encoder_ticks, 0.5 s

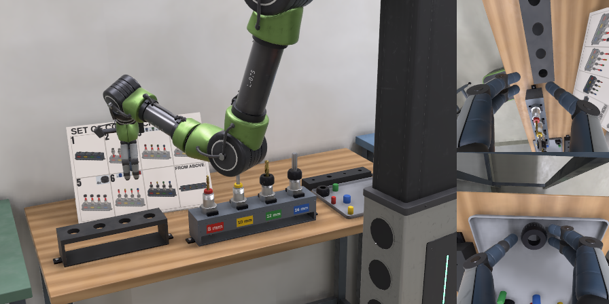R joints 43 8 67 36 -48 120, 449 -502 845, 1 0 -100, -100 2 -1, 49, tips 0 -34 145, 12 32 147, -12 32 147. L joints 23 12 98 28 -81 137, 559 367 1057, -1 0 -100, 92 -39 -1, 41, tips 0 29 145, 12 -28 147, -12 -29 147. Torso joints 821. Base. Camera -957 954 1690, 81 -47 -35, -51 -86 -3
2542,2134,2810,2455,1498,3411,49,0,-34,145,12,32,147,-12,32,147,2309,2180,3161,2365,1131,3605,41,0,29,145,12,-28,147,-12,-29,147,821,0,0,2048

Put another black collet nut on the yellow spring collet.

2541,2134,2811,2455,1499,3412,38,0,-29,145,12,27,147,-12,27,147,2309,2181,3161,2365,1131,3605,41,0,29,145,12,-29,147,-12,-30,146,821,0,0,2048
